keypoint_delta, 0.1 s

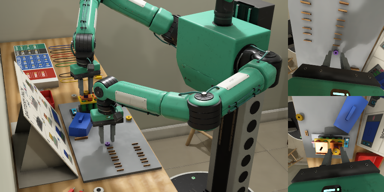R -210 805 1565, 0 100 0, -86 0 -52, 28. L -108 880 1336, 0 100 0, -95 0 -31, 28. Camera 1767, 1 46 89, 100 -3 0

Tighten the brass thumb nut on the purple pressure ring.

R500500501496500497503500502 L500500500
